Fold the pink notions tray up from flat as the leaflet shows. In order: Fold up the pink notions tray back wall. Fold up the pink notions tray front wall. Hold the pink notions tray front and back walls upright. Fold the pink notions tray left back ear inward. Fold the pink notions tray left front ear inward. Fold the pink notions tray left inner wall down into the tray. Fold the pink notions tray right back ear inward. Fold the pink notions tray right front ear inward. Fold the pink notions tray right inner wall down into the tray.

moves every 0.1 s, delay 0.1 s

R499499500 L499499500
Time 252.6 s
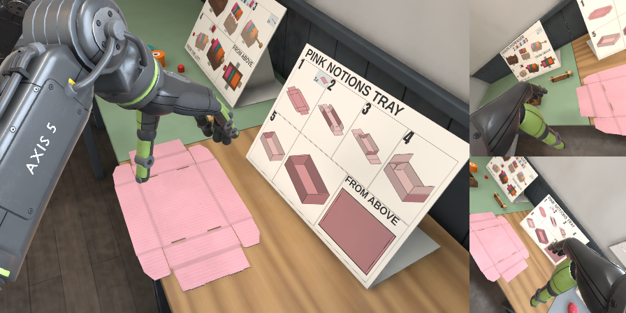C539 R479581354500600500567500574096t515488623i521606624m504606625r487607622l472604602e443565269 L424608453500600500433500426096t515512623i521394624m504394625r487393622l472396602e353608458

R499497500 L499497500
R498492500e500494500 L499493500e500493500
R498486500e500487499 L498486500e500487500
R498480500e500481499 L498480500e500481500
R499476500e500478501 L499476500e501478499
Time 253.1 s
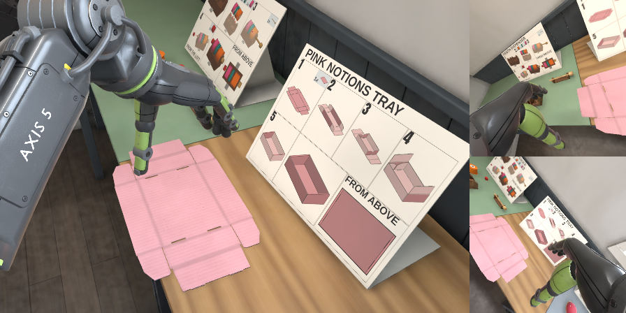C539 R479577354500600500567500574096t515488623i521606624m504606625r487607622l472604602e443562269 L424604453500600500433500426096t515512623i521394624m504394625r487393622l472396602e354605458

R499473500e499477502 L499473500e501475499
R499475500e499478501 L499475500e501477499
R498478500e500480500 L498479500e500480500
R498479500e500480500 L498479500e500480500
R498480500e501481499 L498480500e500481500
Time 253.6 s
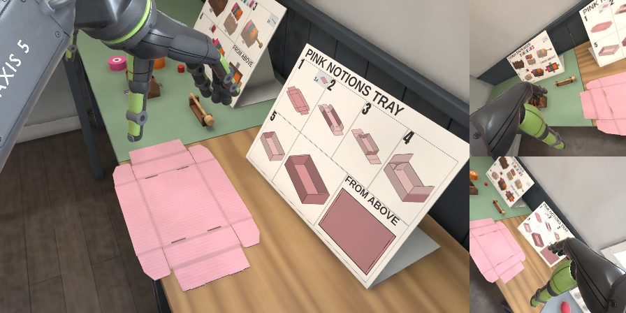C539 R479565354500600500567500574096t515488623i521606624m504606625r487607622l472604602e443550270 L424591453500600500433500426096t515512623i521394624m504394625r487393622l472396602e354593458

R498477500e501479500 L499478500e500479500
R498477500e500479500 L499478500e500479500
R498479500e500480500 L498479500e500480500
R498480500e501481499 L498480500e500481500
R499478500e501479500 L498478500e500479500
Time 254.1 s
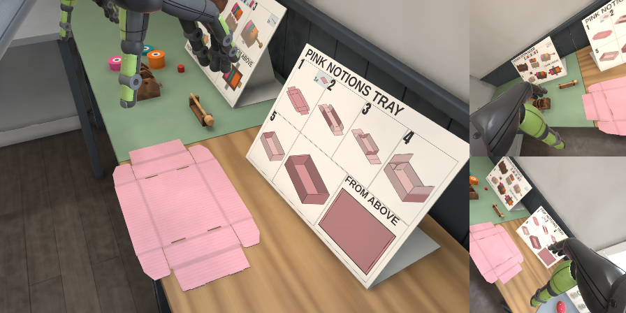C539 R479553354500600500567500574096t515488623i521606624m504606625r487607622l472604602e443539270 L424580453500600500433500426096t515512623i521394624m504394625r487393622l472396602e354582458

R499477500e500479500 L499477500e500478500
R498478500e500479500 L499478500e500479500
R498481500e501481499 L498482500e499482500
R498487500e502486498 L498488500e499487501
hold
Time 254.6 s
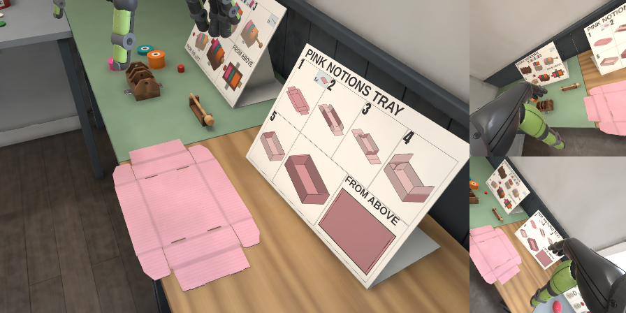C539 R479543354500600500567500574096t515488623i521606624m504606625r487607622l472604602e443527270 L424570453500600500433500426096t515512623i521394624m504394625r487393622l472396602e354570458

hold
hold
L498497499
hold
B500500499
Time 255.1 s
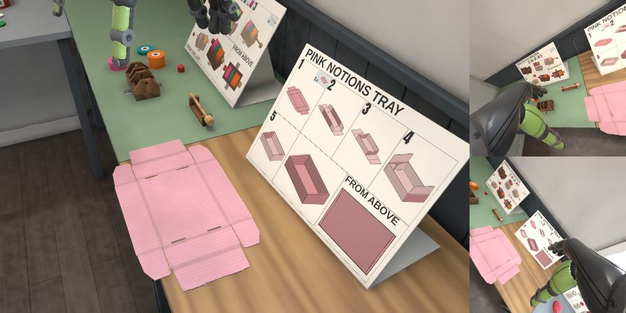C539 R479543354500600500567500574096t515488623i521606624m504606625r487607622l472604602e443526269 L424569453500600500433500426096t515512623i521394624m504394625r487393622l472396602e353569458

B502501491
B505504477
B508507460
B511509446
R498498501 B513510437
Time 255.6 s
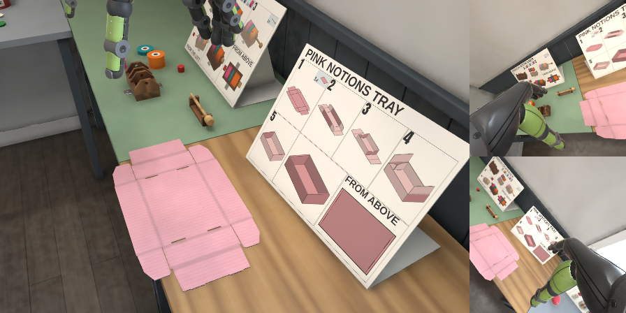C539 R480543346500600500573500568096t515488623i521606624m504606625r487607622l472604602e438526266 L434569449500600500427500432096t515512623i521394624m504394625r487393622l472396602e361569460

B514511432
B514510433
B514510436
B512509444
B509507457
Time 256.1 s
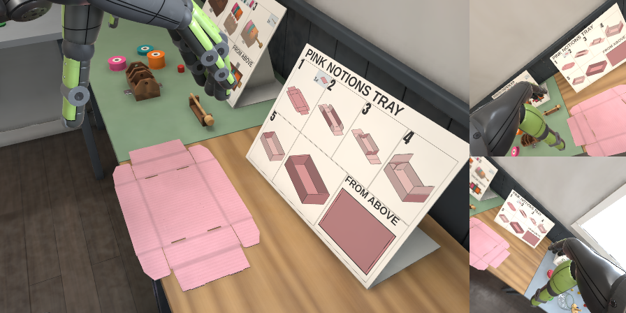C539 R478543323500600500588500548096t515488623i521606624m504606625r487607622l472604602e418526256 L458569435500600500412500452096t515512623i521394624m504394625r487393622l472396602e390569462

B506504471
hold
hold
hold
hold
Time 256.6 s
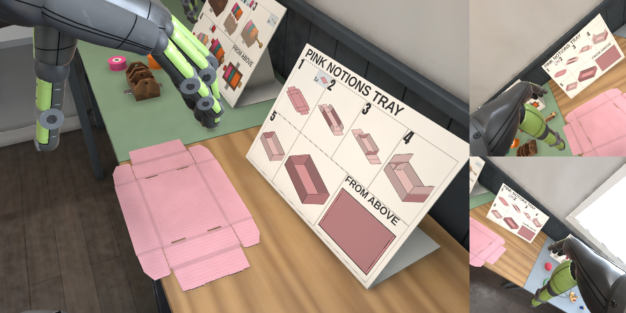C539 R476543317500600500591500542096t515488623i521606624m504606625r487607622l472604602e410526253 L464569430500600500409500458096t515512623i521394624m504394625r487393622l472396602e401569461

hold
hold
hold
hold
hold
Lm500501500
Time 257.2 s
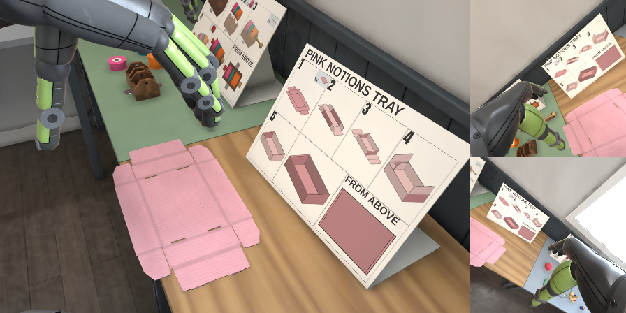C539 R476542317500600500591500542096t515488623i521606624m504606625r487607622l472604602e410526253 L464569430500600500409500458096t515512623i521394624m504394625r487393622l472396602e401569462

Li498500500m500515500r500508501l500501501
Li496500500m500547485r500538496l502520507
Li495500500m501555465r502563471l505552499
Lm502543453r502555450l507563471
Li498500500m502519463r502528451l505543452
Lr501505472l502514460
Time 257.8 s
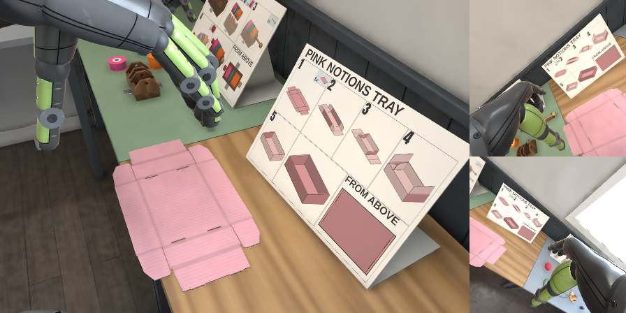C539 R476542317500600500591500542096t515488623i521606624m504606625r487607622l472604602e410526253 L464569430500600500409500458074t515512623i516395624m505451593r489455595l477447601e401569462

Ll501500484
Lr500499497l501500498
Rm500499500 Lr500500498l501500498
Ri498500500m500485500r500492501l500499501 Ll500499497
Ri496500500m500453485r500462496l502480507
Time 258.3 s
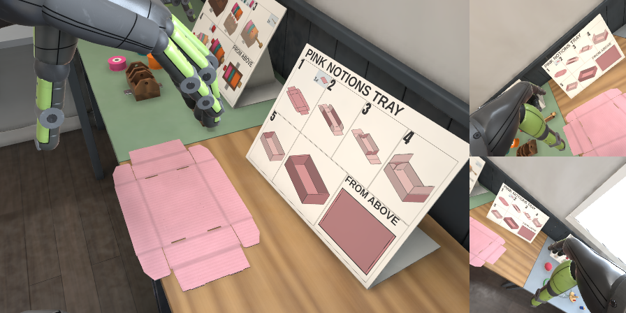C539 R476542317500600500591500542096t515488623i521606624m504606625r487607622l472604602e410526253 L464569430500600500409500458072t515512623i516395624m506457574r490460567l479461562e401569462

Ri495500500m501445465r502437471l505448498
Rm502457453r502446450l507437471
Ri498500500m502481463r502472451l505457452
Rr501495472l502486460
Rl500500482
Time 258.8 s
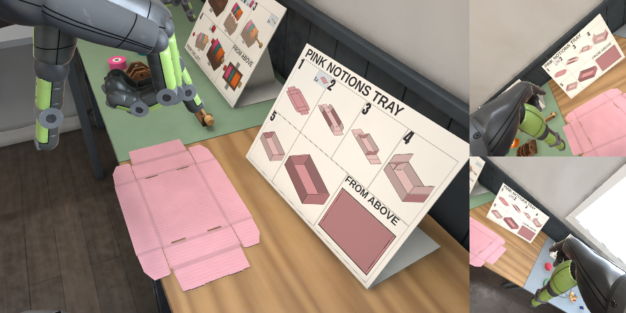C539 R476542317500600500591500542071t515488623i516604624m506544577r489540572l479537570e410526253 L464569430500600500409500458072t515512623i516395624m506457574r490460566l479461560e401569462

Rr500501497
R499509503503499498500t500511501i499489501r500500498l501500498e500501500 L502510503499502500500t500489501i500511501e495503506
R500526507509496496500e507535480 L507529508499505500500t500488501e486507517
R500540512514494494500t500514501i500487501e517561472 L511545512498507500500t500487501i500513501e483516520
R503548515516493494500t500511500i500494500e521574475 L515554512497508501500t500489500e485527515
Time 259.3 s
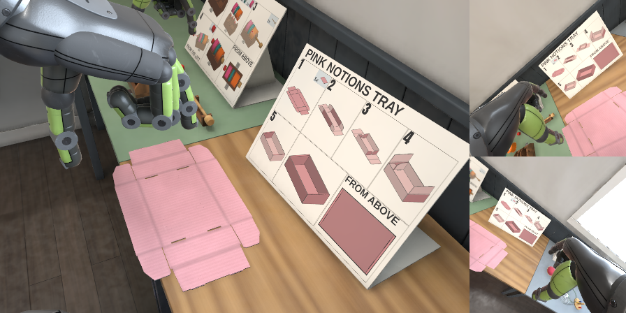C539 R476550319503600508589493545056t515498624i515595625m506543574r490540566l479539560e411532249 L467577432500600499407500462056t515502624i516405625m506457574r490460566l479461560e398570465

R504548518515493495500t500506500i500494500 L514558511497508502500t500494500i500507500e488533509
R504546521513493496500t500505500i500495500 L511561511498507502500t500495500e489533506
R504544525510494497500t500511500i500489500m500500499r500500499l500500499 L508560510499506503500t500490500i500511500m500500499r500500499l500500499e490534502
R506546529508495498500t500501500i500498500m500501500r501500500l500501500e518559511 L504560510499505504500t500499500i500502500m500499500r501500500e491534499
R508545531506497499500t500499500r500500501e510535508 L503560511499503504500t500501500r500500501
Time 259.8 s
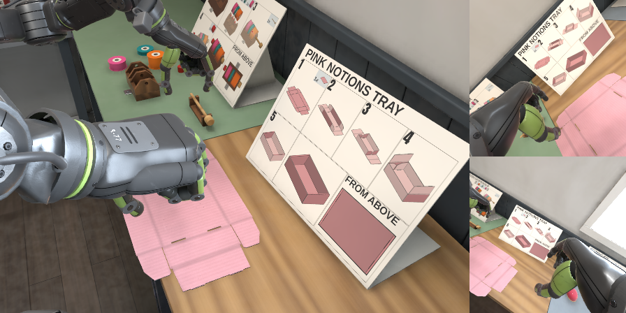C539 R480576331508594533582475552037t515511624i515583625m506543574r490540566l479539559e423572244 L473610437494600496403493475038t515490624i516417625m506457574r490460565l479461560e392587469

R508540531503497500500t500496500r500500501e513523512 L504561511500502503500t500503500r500500501
R510536532500498502500e523530521 L504557510501502502500l500500501
R513535537498499503500l500499500e532540534 L504549510502502501500
R515537542495499504500 L503534508501502501500i499499500
R514536546493499505500 L501514504
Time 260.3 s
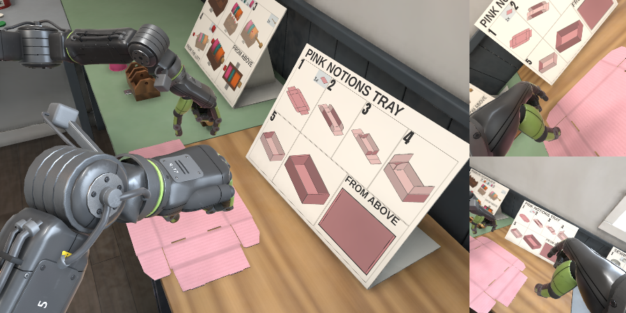C539 R486598350503594535580477555042t515508624i515586625m506544574r490540566l479539560e434592255 L476640443488599497403488479042t515492624i516415625m506456574r490460566l478461560e388600468

R513536546491500505500
R512538545489500505500
R512539544487500505500
R511541543486501504500
R511542542487501503500
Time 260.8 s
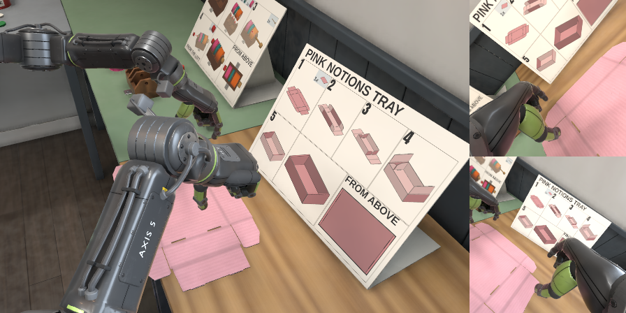C539 R493619374493599516581496559043t515507624i515586625m506544574r490540566l478539560e451605284 L476642443488599497403488480042t515492624i515414625m506456574r490460566l478461560e387602467

R511544541487500503500
R509541536488499501500
R505537530490499500500
R503526518493500500500
R501512506
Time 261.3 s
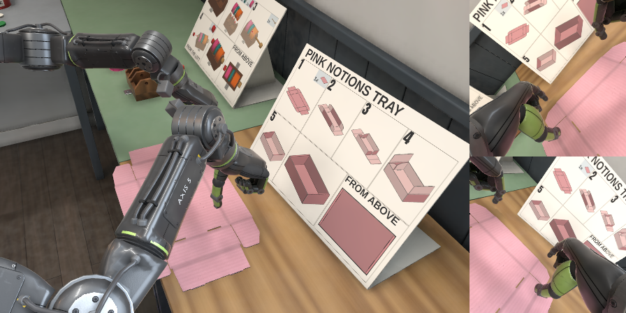C539 R497641393490599494580512559043t515507624i515586625m506544574r490540566l478539560e455608311 L476642443488599497403488480042t515492624i515414625m506456574r490460566l478461560e387602467

hold
hold
hold
hold
hold
L499498499
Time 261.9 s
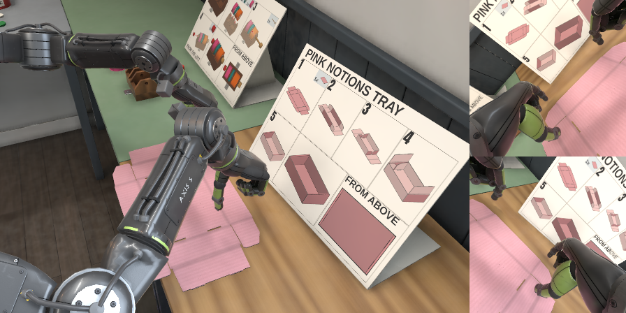C539 R498643394490599492580513558043t515507624i515586625m506544574r490540566l478539560e455609313 L476642443488599497403488480042t515492624i515414625m506456574r490460566l478461560e387602467

hold
hold
hold
R505517501 L505517501
R509533502 L510533502
R507534502 L508534502
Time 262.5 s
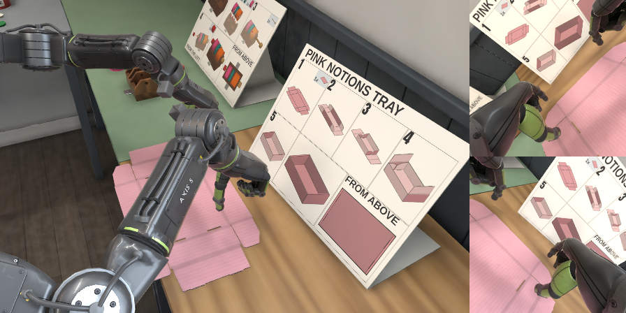C539 R499645394490599493580513558043t515507624i515586625m506544574r490540566l478539560e454610314 L477644443489599497403488480042t515492624i515414625m506456574r490460566l478461560e388603466

R502525500 L503525501
R499516500500500499500 L499517500
R498511499 L497511499
R494505498 L494506497
R488505495 L489504495
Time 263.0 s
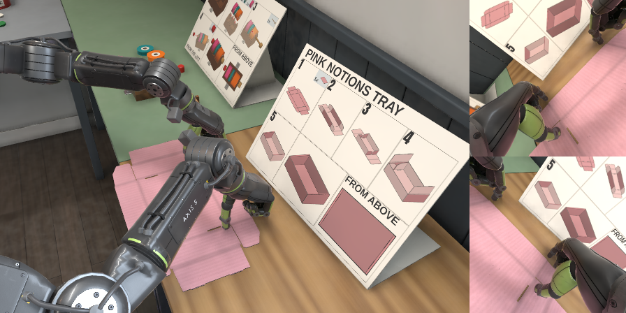C539 R501658395491599493580512558042t515507624i515585625m506544574r490540566l478539560e452614315 L479657444489599497403488480042t515492624i514414625m506456574r490460566l478461560e388608463

R481505492 L482504493
R475504489i502496501e496505483 L476503491i502504501
R471503487i502494501 L473503489i502506501
R471503487i502492501 L473503488500501502500i502507501
R477503489499501502500i501492501 L478503490i501507501
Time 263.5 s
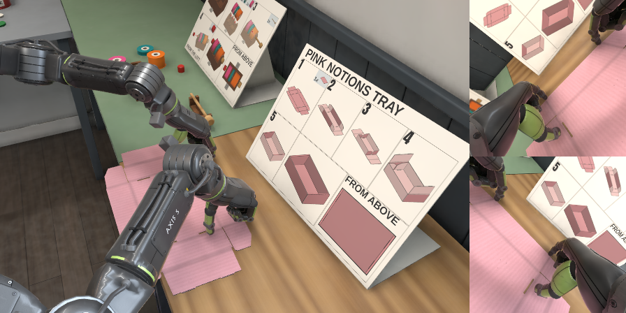C539 R492658391492599494581510558045t515507624i515591625m506544574r490540566l478539560e450616307 L471657440490600497403490479044t515492624i515410625m506456574r490460566l478461560e381610467

R485503492i501492501 L484502494i501507500
R494499496498500502500i501493501 L492496497i501506500
R501495501 L494487499500503502500i501505500e501491506
R507491514496497505500 L479475494500518503500i500501500
R509489526494495508500i500501499 L457471489500534505500i499497500
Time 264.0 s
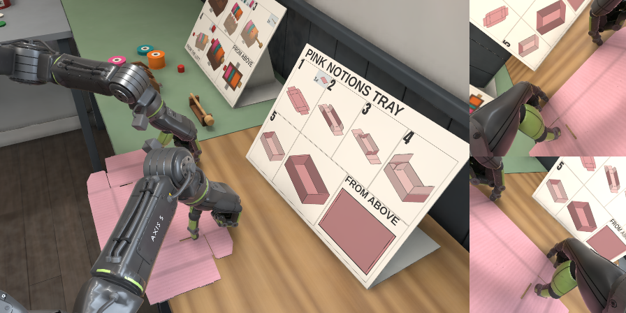C539 R486657388491599493581512558041t515507624i516582626m506544574r490540566l478539560e449618304 L464655437489599498402489482040t515492624i516418625m506456574r490460566l478461560e378610469

R509488532493494509500i499504499 L448480485500542504500i499496500
R508490533492494509500 L447491481500545502500
R503494533493493508500i499503500 L448499477500547502500
R497498532494493506500 L450503476500547502500
R495501532495493505500 L451506475499547501500
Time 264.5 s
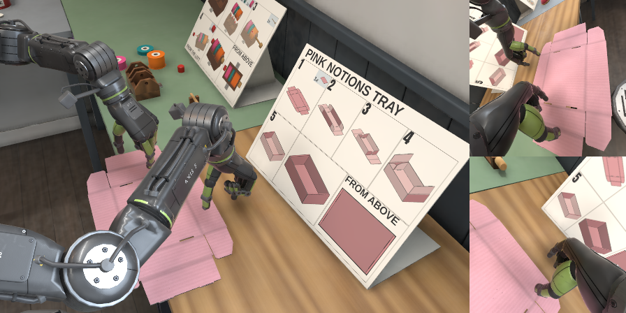C539 R490653404476595478570532563042t515508625i515585625m506544574r490540566l478539560e453608329 L439647429486599509417483553042t515492624i515414626m506456574r490460566l478461560e365604480

R495501532496493505500 L453508476499544501500
R497500520497495503500 L465510482500528501500
R499499506 L479511488
L490508493
hold
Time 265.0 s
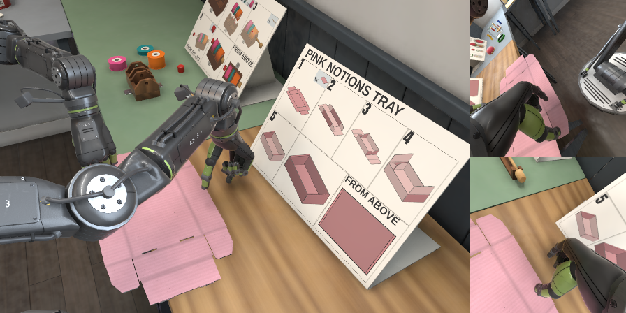C539 R488653417472591469561542567042t515508625i515586626m506544574r490540566l478539560e450600348 L420652419493599516461483590042t515492624i515414626m506456574r490460566l478461560e359605482

hold
hold
Rt498490500i506493500m499495494r500498493l501499495
Rt496481499i506485501m499497492
Rt496476496i506483500m499498492r500498493
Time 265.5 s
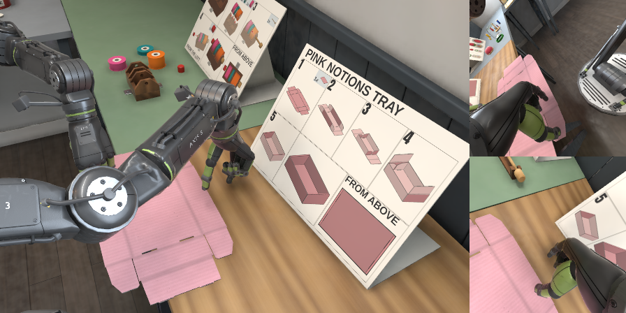C539 R488653416472591469561542567043t515506625i516585626m506543573r490540565l479538559e450601347 L419653418493599515461483590042t515492624i515414626m506456574r490460566l478461560e359605481

Rt496477493i502481497m500500494r500499497
Rt498485494i500482495m500499497
Ri499482494
Ri499485495
Rt500496498i499487495
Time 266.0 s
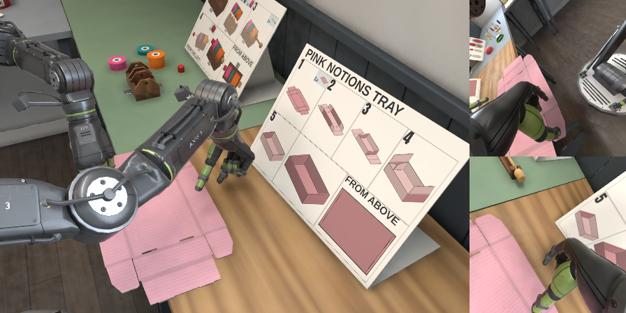C539 R488653416472591469561541567054t510480619i521556622m505540564r490538559l479538555e450601347 L419653418492599515461483590042t515492624i515414626m506456574r490460566l478461560e359605481

Ri499490496
hold
hold
hold
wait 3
R499499498
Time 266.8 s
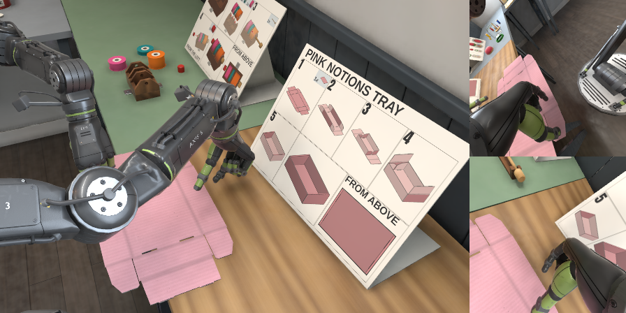C539 R488653416472591469561541567050t510476618i520541616m505540564r490538559l479538555e450601347 L419653418492599515461483590042t515492624i515414626m506456574r490460566l478461560e359605481

hold
hold
hold
R498504499501499500500 L499503497
R498510498 L499508495500499500500
R497512497500499500500 L499511496
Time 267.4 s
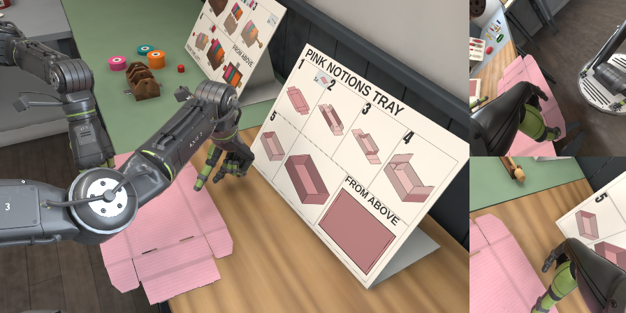C539 R488654416472591469561541568050t510476617i520541616m505540564r490538559l479538555e450601347 L419654418493599515461483590042t515492624i515414626m506456574r490460566l478461560e359606481

R496510497 L500511498
R494506497 L500509499
R493503496 L499507499
R490501495
R487500494 L500500499
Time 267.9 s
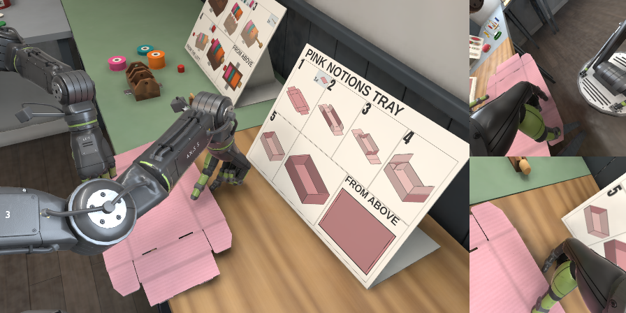C539 R486659415473591469561541568050t510476617i520541616m505540564r490538559l479538555e450605345 L419659417492599515460483590042t515492624i515414626m506456574r490460566l478461560e358608480

R485499493
R486498493 L500497499
R492499494 L502490499e504493502
R497499497500500500500 L507482501
R499499499 L523480507
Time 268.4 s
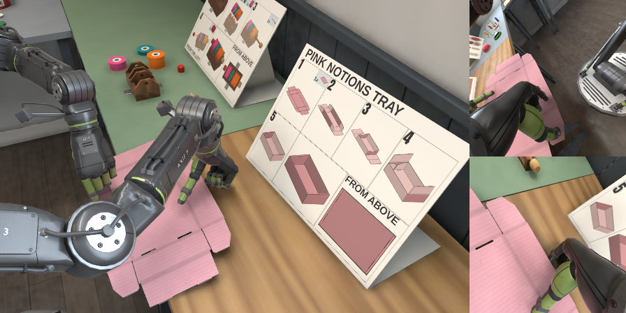C539 R479659412473591469561541568050t510476617i520541616m505540564r490538559l479538555e450609339 L420658417492599515460483590042t515492624i515414626m506456574r490460566l478461560e359607481

L539484514
L547493515
L546502513
L533509508
L517512503
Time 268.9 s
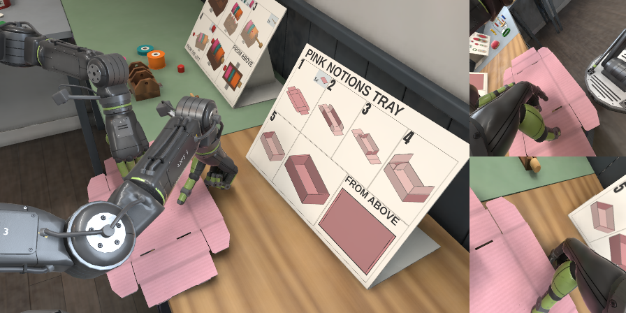C539 R479659412473591469561541568050t510476617i520541616m505540564r490538559l479538555e450609339 L439653424492599515460483590042t515492624i515414626m506456574r490460566l478461560e371604477

R499497499 L505514499
R500495499 L501515500
R502495500i501497498 L499514501i499496500
R503496501i500494495 Li498493500
R499490500502500499500i499491493 Li498492500
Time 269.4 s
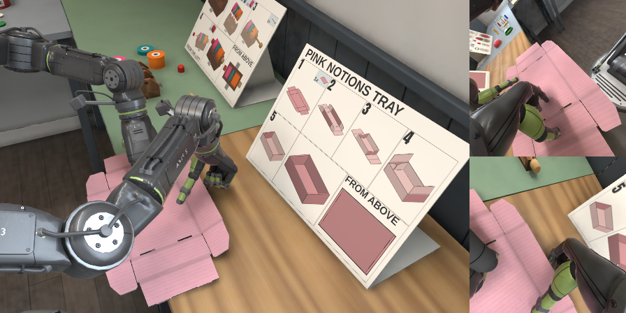C539 R479658412473591469561541568052t510476617i521545618m505540564r490538559l479538555e450609339 L444656424494599513460486591039t515492624i516420625m506456574r490460566l478461560e374606474

R492484497503500497500i497490492e505501485 L498512503503499501500i498490500
R485483493503500497500i498489491e505504480 L497512503i497489501
R481487491503500497500i500489492e502507480 Li497488501
R479493490504500497500i500491494 Li496487500
R479499490505500497500i501497499 Li496487500
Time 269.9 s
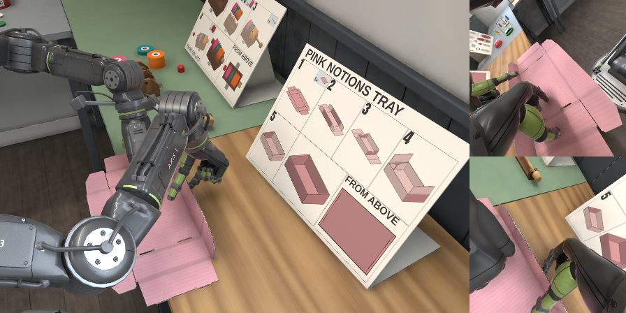C539 R475653410478594474563535570048t510476617i520537612m505540564r490538559l479538555e451610332 L444657424494599512460486591039t515492624i516419625m506456574r490460566l478461560e373607474

R481504490505500496500i500504505 Li496486499
R483506492505500496500i500510508 Li496485499
R487509493504500497500i502515509
R491510494503500497500i504515508 Li496484498
R496508496i504513506 Li496483498
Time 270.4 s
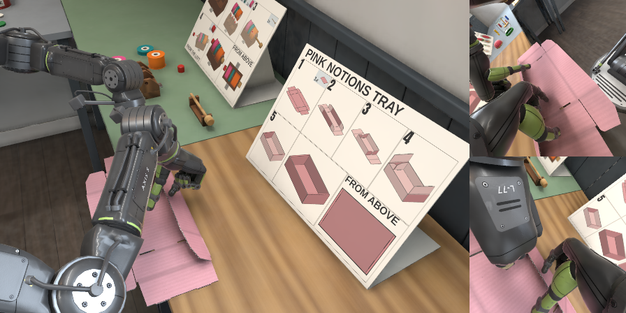C539 R465654406485597483565523573050t510476617i520541616m505540564r490538559l479538555e449617322 L444656424494599512460486591040t515492624i515418626m506456574r490460566l478461560e373607474

Ri503512505
R498507499i500509503 Li496482498
Ri500507503 Li496481498
R499505499500500500500t505517507i497525508m501504510r500503507l500501505
R499495499501501499500t504524507i494535509 Li496480497
R500484498503502498500
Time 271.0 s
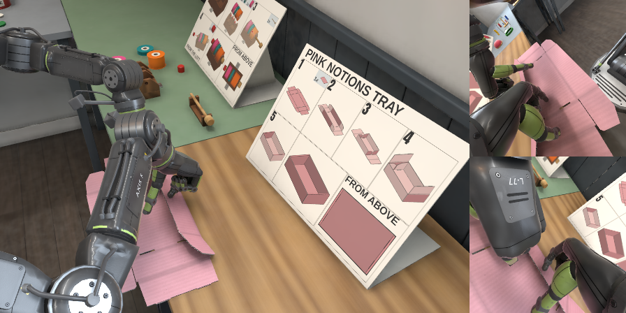C539 R464654405487598485566520573050t511478619i521547617m506540566r490538560l479538555e449618320 L444656424494599512460486591040t515492624i515417626m506456574r490460566l478461560e373607475

R499474496506505494500t501516501m500501503 Li497480497
R493470492510508490500t501511500 Li496480497
R476478483511508488500t500509500 Li496480497
R460489475511506487500t500509500e488515471 Li496479497
R452500473512504486500t500501500i500495500e482519468
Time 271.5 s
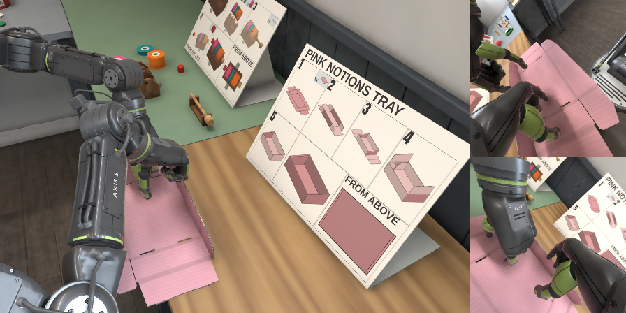C539 R460643402499600499574501567040t515507624i515580625m506544574r490541566l479539560e448620313 L444656424494599512460486591041t515492624i515415625m506456574r490460566l478461560e373607475

R451507475513501485500t501515499i502481497m500500498r500500498l500501498 Li498483497
R452512478515498484500t501502500i501498500m500500499r499500500l500501500 Li500488497
R454516481516495482500t500502500i500506501m500500501r500500501 Li501493498
R462522485516495482500m500500501l500500501e465514459 Li502498500
R469528488516495482500e467508462 Li503501501
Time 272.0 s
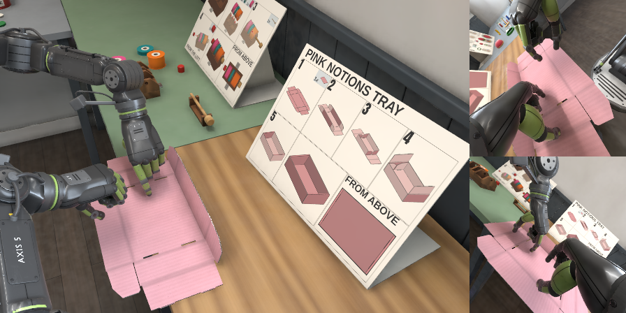C539 R435646391528593525569462562029t515515624i516574625m506543573r490540565l478540559e433631293 L445657424495599512459487590048t515492624i512401623m506456574r490460566l478461560e373607475

R480530492513496486500e474504471 Li503503502
R491528496509498490500e483502484 Li504505502
R502520501505499495500 Li504507502
R509511504 Li504508502
R514502505 Li504510502
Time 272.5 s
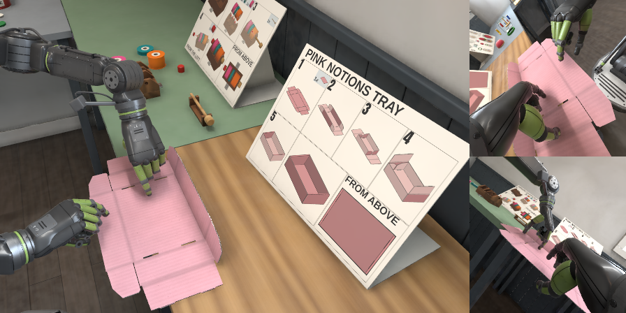C539 R427658388545577545555436554033t515514625i515579626m506543574r490540566l478539559e422633281 L445657424495599512459487590047t515492624i513404624m506456574r490460566l478461560e373607474

R514497505499501500500 Li504512502
R511491504498502501500 Li504513502
R507485504497502503500 Li504514501
R507481504496502505500 Li504515501
R509478505494502507500t500502500 Li504516501
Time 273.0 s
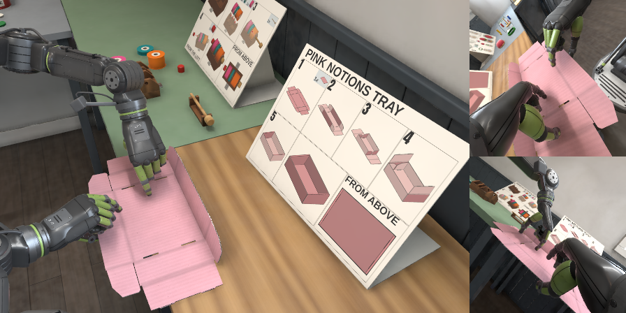C539 R433656390545579542557438554035t515512625i515579626m506543574r490540566l478539559e425633283 L446657423496599512459487590046t515492624i514406625m506456574r490460566l478461560e373607474

R514478508491504509500t500504500e519497523 Li505517501
R519481510490506511500t499506500e521497531 Li505518501
R523487511490508511500t499507499e519497532 Li505519500
R526494512490508511500t498508499 Li503517500
R526501512491507511500t498508499 Li503517500
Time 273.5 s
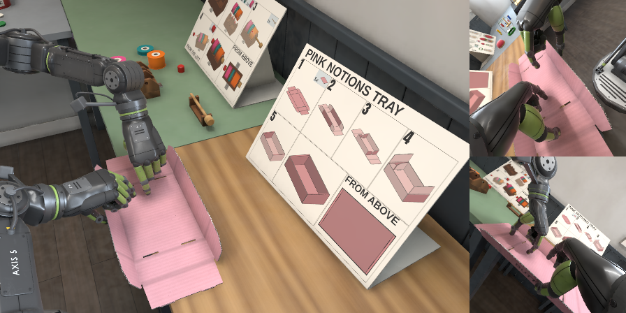C539 R441647394533591526571458556037t516510625i515579626m506543574r490540566l478539559e433631295 L446656423496599512458487590043t515492624i516411625m506456574r490460566l478461560e373607474

R525507511493505510500t498507500
R522512508494503508500t498506500 Li501510500
R517514506495501506500t498505500 Li501506500
R511510504 Li500504501
R504504501499500501500 Li500502501
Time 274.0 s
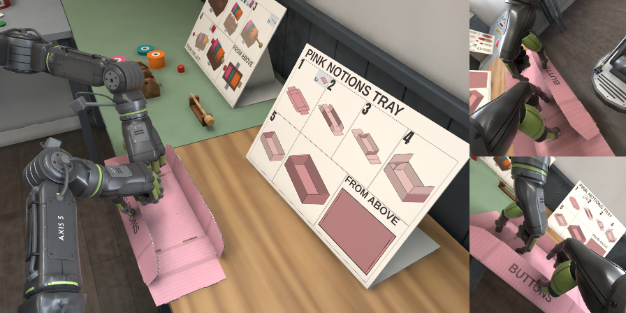C539 R452651398518598512581479555031t516516624i515579626m506543574r490540566l478539559e438629305 L445657423495599512459487590038t515492624i517422625m506456574r490460566l478461560e374607474

R498493498499500501500t498504500 Li500501501
R494481497498500502500t497504500e507494506 Li500499501
R490476500498501503500t498502500e508494514 Li500498501
R488478505498502503500e506496521 Li499496501
R491486505498501502500t500500499 Li499495500
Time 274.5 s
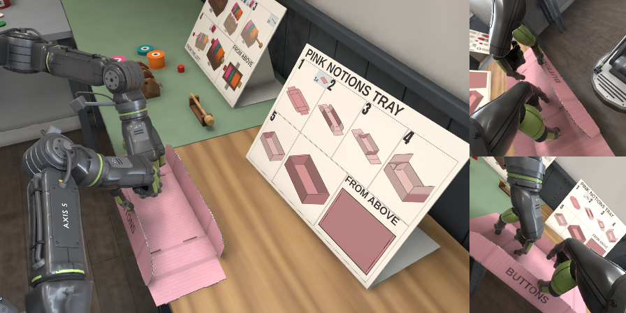C539 R450645398514599509582484555030t513517624i515579626m506543574r490540566l478539559e441627309 L445657423495599512459486590038t515492624i516422626m506456574r490460566l478461560e374607474

Rt501498500 Li499493500
Rt502497500 Li499493500
Li499492500
Rt501498500 Li499491500
Li498490500
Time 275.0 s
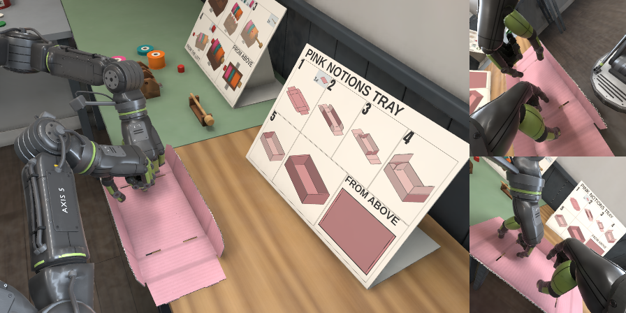C539 R448642399512599507583486554031t515515624i515579626m506543574r490540566l478539559e442627313 L445657424494599512459486590039t515492624i516420625m506456574r490460566l478461560e373607474

R501500501 Li498489500
R502501501 Li498489500
Li498488500
R501500500 Li499487500
hold
Li499486499
